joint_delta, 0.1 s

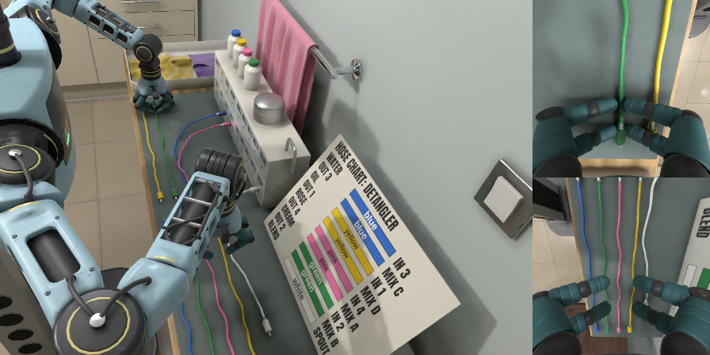R joints 77 76 -79 131 86 -91 55, 362 -261 907, 0 0 -100, 100 0 0, 24, tips 19 -20 109, 19 20 109, -19 20 109, -19 -20 109. L joints 33 94 -62 120 79 -63 28, 335 398 786, 0 -2 -100, -100 1 0, 6, tips 19 11 109, 19 -12 109, -19 -13 109, -19 13 109. Torso joints 655. Base. Camera 224 -723 1590, 31 65 -69, 93 -34 10

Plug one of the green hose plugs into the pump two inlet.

Rt500500500i500501499m500500500r500499499 L500500500500500501500494t500495500i500505500m500499500r500501500 B500500500
